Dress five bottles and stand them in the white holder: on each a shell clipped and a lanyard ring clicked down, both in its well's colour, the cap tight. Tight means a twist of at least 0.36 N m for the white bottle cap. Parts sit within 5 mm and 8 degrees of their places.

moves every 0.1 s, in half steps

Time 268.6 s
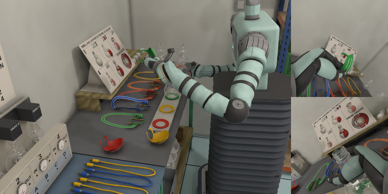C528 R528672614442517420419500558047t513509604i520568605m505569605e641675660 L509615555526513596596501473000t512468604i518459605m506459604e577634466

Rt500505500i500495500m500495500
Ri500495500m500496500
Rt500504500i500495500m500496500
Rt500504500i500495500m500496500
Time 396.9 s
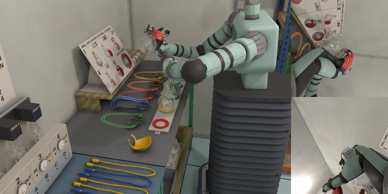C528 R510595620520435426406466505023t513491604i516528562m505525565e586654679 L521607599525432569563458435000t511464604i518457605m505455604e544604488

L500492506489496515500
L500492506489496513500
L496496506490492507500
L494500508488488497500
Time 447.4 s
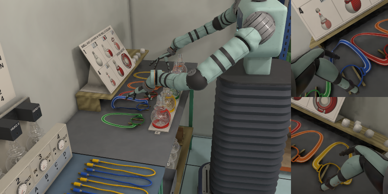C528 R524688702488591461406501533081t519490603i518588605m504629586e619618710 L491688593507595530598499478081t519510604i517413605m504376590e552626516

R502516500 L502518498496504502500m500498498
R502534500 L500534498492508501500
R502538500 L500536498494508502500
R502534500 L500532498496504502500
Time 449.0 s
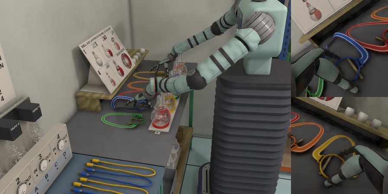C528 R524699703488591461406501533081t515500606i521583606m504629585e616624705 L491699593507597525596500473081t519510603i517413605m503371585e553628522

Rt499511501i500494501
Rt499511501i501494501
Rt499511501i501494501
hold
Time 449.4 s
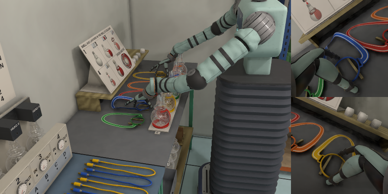C528 R524699703488591461406501533081t513503606i522583606m504629585e616624705 L491699593507597525596500473081t519510603i517413605m503371585e553628522

hold
Rt502509501
hold
Lt498501500i501497499
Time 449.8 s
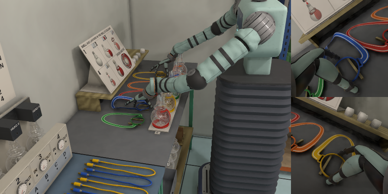C528 R524699703488591461406501533081t514503606i523583606m504629585e616624705 L491699593507597525596500473081t519510603i517413605m503371585e553628522

Lt497492502i501506502
Lt495489503i503506502
Lt496488503
Lt498489502i502506502
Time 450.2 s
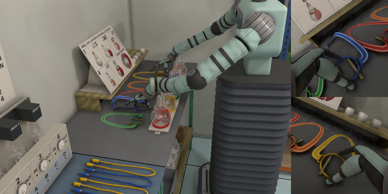C528 R524699703488591461406501533081t514503606i523583606m504629585e616624705 L491699593507597525596500473081t515501606i520418607m503371585e553628522

Lt499488502i501506502
Lt499488502i501507502
Lt502489501i501507501
Lt503489501i501506501
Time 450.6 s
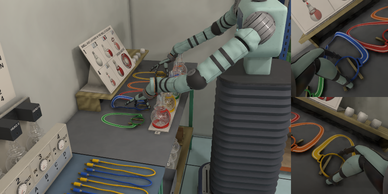C528 R524699703488591461406501533081t514503606i523583606m504629585e616624705 L491699593507597525596500473081t514499606i522418607m503371585e553628522

hold
Lt500490502i499507502
Lt500493501i499509502
hold
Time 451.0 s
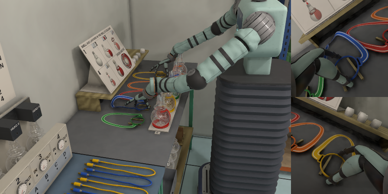C528 R524699703488591461406501533081t514503606i523583606m504629585e616624705 L491699593507597525596500473081t515497606i523417606m503371585e553628522

hold
hold
R500494496 L502494496
R500490496 L502490498
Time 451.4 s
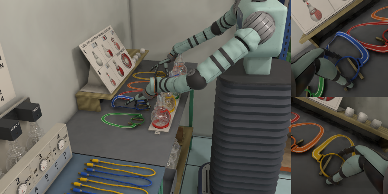C528 R524699703488591461406501533081t514503606i523583606m504629585e616624705 L491698593507597525596500473081t515498606i523418607m503371585e553628521

R502484498 L502486498
R502480498 L502482498
R502476496 L502476498
R502470498 L502470498e491486489
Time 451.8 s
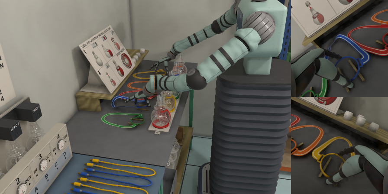C528 R524695703488591461406501533081t514504606i523583606m504629585e617622707 L491694593507597524596500473081t514498606i523419607m503371585e553627520

R502464498 L502464498e489482487
R502462498 L502462498
R502474496 L502476498
R502488498
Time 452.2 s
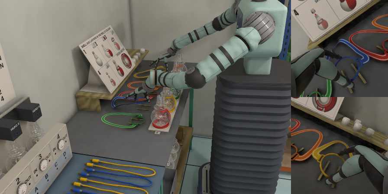C528 R524689703488591462406501533081t514504606i523583606m504629585e618618710 L491689593507597524596500473081t514498606i523419607m503371585e551624517

hold
R500496498
R500494496 L502494498
R504478496 L502484496
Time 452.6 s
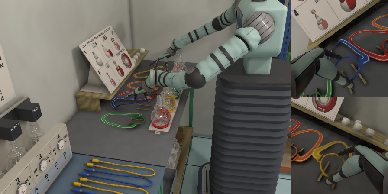C528 R524688703488591461406501533081t514504606i523583606m504629585e618618710 L491688593507597525596500473081t514498606i523419607m503371585e551624517

R508460497 L504474496
R508450495 L506468496
R508442495 L506464494
R510432495 L506460494
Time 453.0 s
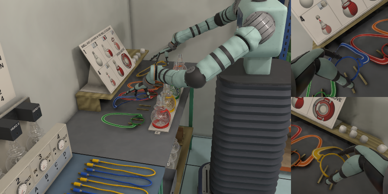C528 R526677702487591462406501533081t514504607i523583606m504629585e622612714 L492681592507597525596500473081t514498606i523419607m503371585e550622514

R510424495 L506458494
R512418495 L508454495
R514414493 L508448495
R513414489498496498500 L508444495
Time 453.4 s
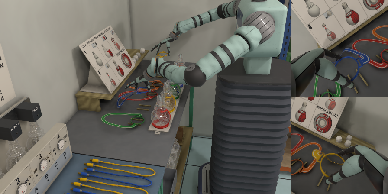C528 R528660701488592462406501533081t514504607i523583606m504629585e626601718 L493671591507597525596500473081t515498606i523419607m503371585e549619510

R511418479498494498500 L510442493
R511440453498492498500 L510438495e487468483
R509468424498490496500 L508436493
R506486412498492496500 L507440486502500498500
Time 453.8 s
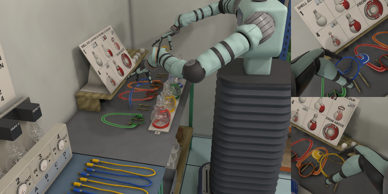C528 R530649689492591460404504527081t514504607i523583606m504629585e627593720 L495658590507597525596500473081t515498606i523419607m503371585e547612505

R504494410498494498500 L503444478504498498500
R504498408498496500500 L496456464504496498500
R504500408498496500500 L489468449506496498500
R502502410 L486480441506496498500
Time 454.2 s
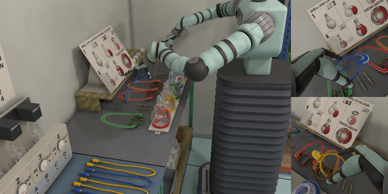C528 R531650669494591459403505525081t514504607i523583606m504629585e622599718 L493650581507595529597500476081t515498606i523419607m503371585e548607498

R500500410498498502500 L484488439506496496500
R500498410498498502500 L484494439
R500498410 L484494439504496498500
R498498410500498502500 L484496439
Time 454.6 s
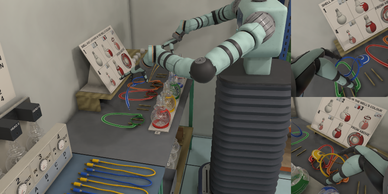C528 R530650649494591458403504524081t514504607i523583606m504629585e613609713 L489649568508594532598499479081t515498606i523419607m503371585e552604489

R498496410 L484496441502496500500
R498494412500498502500 L486496441502496500500
R498494412500498502500 L486496443502496500500
R498492412500498502500 L487496445502496500500
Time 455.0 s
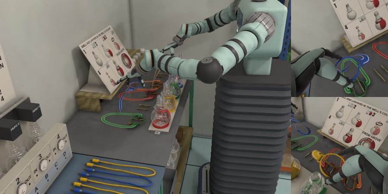C528 R529650629493591458403503522081t514504607i523583606m504629585e601618703 L486648555507594534598499481081t515498606i523419607m503371585e556602482

R496492412500498502500 L487496449502498500500
R495492414 L487496453502498500500
R495492416500498502500 L489496453502496500500
R495492420 L491496457
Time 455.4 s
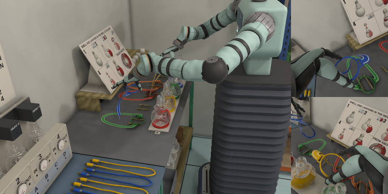C528 R527648610493591458402502521081t514504607i523583606m504629585e590624690 L482648544507593536599499483081t515498606i523419607m503371585e559600478

R497492424500498502500e456508439 L490496461502498500500
R496496430502498500500 L492496465502498500500
R496498438502498500500 L494496468500498500500
R497502446500496500500 L494496472500498500500
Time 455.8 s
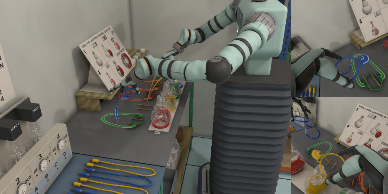C528 R526648594493591459402502519081t514504607i523583606m504629585e581626676 L480648536506593537599499485081t515498606i523419607m503371585e561599475

R499506452500496500500 L494496474500498502500
R498512464500496500500 L495496478500498502500
R500520474502496500500 L495498480500498502500
R501524488 L497498484500498502500
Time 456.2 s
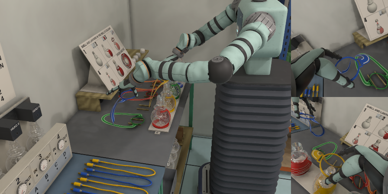C528 R525653587495592460401502517081t514504607i523583606m504629585e578628669 L478648531505593537599501486081t515498606i523419607m503371585e562598474

R502522498 L499498488500498502500
R504512502 L500496494
hold
hold
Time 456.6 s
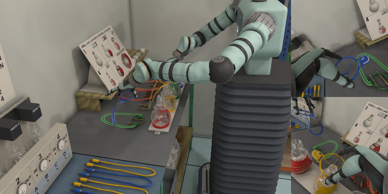C528 R525655586495592460401502517081t514504607i523583606m504629585e579629668 L478648529504593537599501487081t515498606i523419607m503371585e563598473

hold
hold
hold
R504498504 L504496506
